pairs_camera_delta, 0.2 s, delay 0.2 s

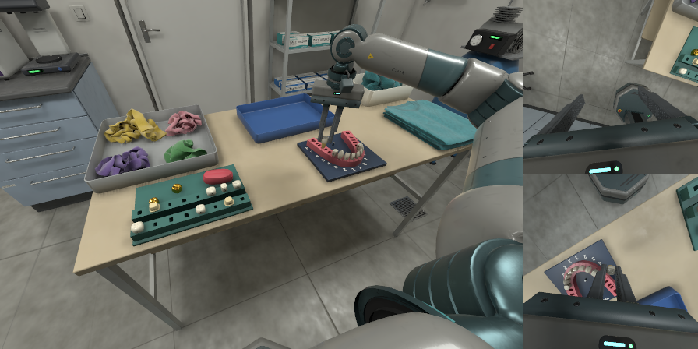R 202 -117 670, -1 72 69, -96 -20 20, 20. L -553 135 221, 0 72 69, 68 -50 53, 128. Base. Head -28 44. Camera 515, 0 -72 -69

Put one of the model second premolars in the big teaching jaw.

R: position x=+106 y=-39 z=+42 rotation rx=+0.5 ry=-8.3 rz=-8.2 grip=-20 | L: position x=+0 y=+0 z=+0 | base forward=+0 left=+0 turn_left=+0.0 | head pan=+0.1 tilt=+0.0
